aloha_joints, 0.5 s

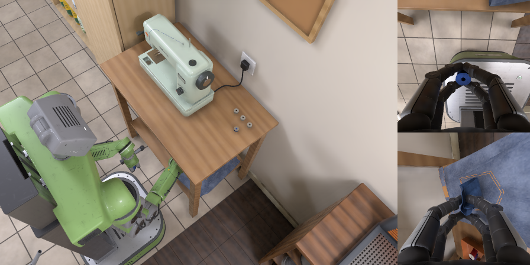R joints -24 -5 20 63 140 54 29, 558 -69 121, 62 -7 -78, -78 8 -62, 0, tips 18 -5 148, 18 10 148, -18 6 148, -18 -6 148. L joints -24 -50 35 107 143 112 -102, 235 129 183, 1 0 -100, 0 -100 0, 0, tips 19 4 147, 18 -7 147, -18 -6 146, -18 6 146. Torso joints 370. Camera 84 -542 1831, 30 33 -89, 79 -62 3
[-0.425, -0.879, 0.615, 1.872, 2.497, 1.956, -1.786, 0.00, 0.019, 0.004, 0.147, 0.018, -0.007, 0.147, -0.018, -0.006, 0.146, -0.018, 0.006, 0.146, -0.425, -0.090, 0.346, 1.102, 2.438, 0.945, 0.500, 0.00, 0.018, -0.005, 0.148, 0.018, 0.010, 0.148, -0.018, 0.006, 0.148, -0.018, -0.006, 0.148, 0.370]

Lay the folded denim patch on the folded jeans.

[-0.426, -0.879, 0.615, 1.873, 2.497, 1.956, -1.786, 0.00, 0.019, -0.002, 0.144, 0.018, 0.002, 0.143, -0.018, 0.002, 0.143, -0.018, -0.002, 0.143, -0.551, -0.108, 0.160, 1.102, 2.023, 0.717, 1.110, 0.00, 0.018, 0.005, 0.143, 0.018, -0.004, 0.142, -0.018, -0.007, 0.142, -0.018, 0.007, 0.142, 0.370]
